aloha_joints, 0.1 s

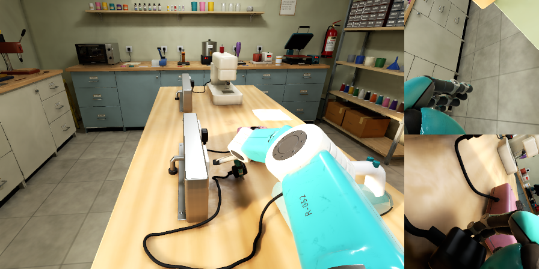R joints -64 116 25 47 89 -30 47, 357 -544 31, -3 -20 -98, 64 -76 14, 31, tips 10 8 82, 16 49 83, 4 49 83, -6 26 39, -14 26 35. L joints 10 0 -51 131 -26 -108 38, 253 -13 -19, 0 0 -100, -100 0 0, 63, tips 10 8 81, 14 -69 82, 3 -70 83, -8 -70 80, -19 -69 68. Torso joints 323. Head -50 25. Camera 104 -74 386, 58 -69 -43, -77 -64 0
[0.176, -0.007, -0.894, 2.291, -0.460, -1.881, 0.656, 1.00, 0.010, 0.008, 0.081, 0.014, -0.069, 0.082, 0.003, -0.070, 0.083, -0.008, -0.070, 0.080, -0.019, -0.069, 0.068, -1.117, 2.021, 0.443, 0.820, 1.546, -0.522, 0.815, 0.49, 0.010, 0.008, 0.082, 0.016, 0.049, 0.083, 0.004, 0.049, 0.083, -0.006, 0.026, 0.039, -0.014, 0.026, 0.035, 0.323, -0.874, 0.435]

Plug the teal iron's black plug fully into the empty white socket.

[0.176, -0.007, -0.895, 2.292, -0.460, -1.881, 0.657, 1.00, 0.010, 0.008, 0.081, 0.014, -0.069, 0.082, 0.003, -0.070, 0.083, -0.008, -0.070, 0.080, -0.019, -0.069, 0.068, -1.045, 1.965, 0.440, 0.873, 1.525, -0.509, 0.730, 0.26, 0.012, 0.033, 0.076, 0.015, 0.037, 0.081, 0.003, 0.037, 0.079, -0.006, 0.026, 0.038, -0.013, 0.026, 0.035, 0.323, -0.874, 0.437]
